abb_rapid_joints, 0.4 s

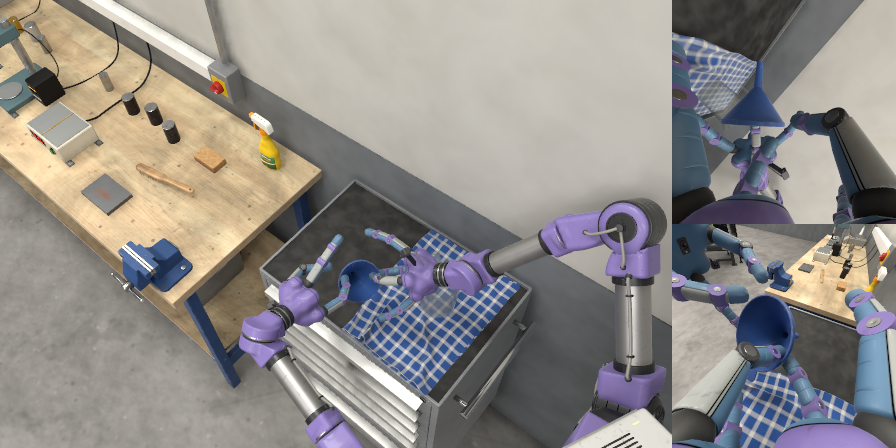R joints -26 143 121 -23 -26 -63, 689 -309 207, 85 26 -45, -5 -83 -56, 0, tips 0 -10 178, 115 0 177, 0 7 177, -117 0 177. L joints 74 -17 26 -140 97 -20, 758 -222 267, -6 -97 -24, 99 -8 7, 34, tips 0 27 179, 146 0 157, 0 -27 178, -146 0 157. Camera 166 390 1640, 40 -43 -81, -80 -60 -7
T_ROB_R: MoveAbsJ [-25.8,142.8,120.6,-22.6,-25.7,-62.9], vmax, fine, tool0;
T_ROB_R: g_MoveTo 0.0;
T_ROB_R: Set_thumb [0.0,-9.7,177.5];
T_ROB_R: Set_index [115.1,0.2,176.8];
T_ROB_R: Set_middle [-0.1,7.0,176.9];
T_ROB_R: Set_ring [-116.6,-0.4,177.0];
T_ROB_L: MoveAbsJ [74.3,-17.3,25.5,-140.4,96.8,-20.3], vmax, fine, tool0;
T_ROB_L: g_MoveTo 33.5;
T_ROB_L: Set_thumb [0.0,26.5,178.7];
T_ROB_L: Set_index [146.2,0.1,157.3];
T_ROB_L: Set_middle [-0.4,-26.6,178.3];
T_ROB_L: Set_ring [-146.2,0.0,157.1];

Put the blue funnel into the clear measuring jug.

T_ROB_R: MoveAbsJ [-23.4,142.8,121.1,-26.6,-20.8,-55.2], vmax, fine, tool0;
T_ROB_R: Set_thumb [0.0,3.4,169.0];
T_ROB_R: Set_index [115.2,0.2,176.7];
T_ROB_R: Set_middle [-0.1,-10.8,165.3];
T_ROB_R: Set_ring [-116.5,-0.3,177.1];
T_ROB_L: MoveAbsJ [71.5,-12.7,35.2,-143.0,106.5,-19.6], vmax, fine, tool0;
T_ROB_L: g_MoveTo 33.6;
T_ROB_L: Set_thumb [0.0,26.4,178.6];
T_ROB_L: Set_index [146.0,0.1,157.5];
T_ROB_L: Set_middle [-0.5,-26.8,178.4];
T_ROB_L: Set_ring [-146.3,0.0,157.0];
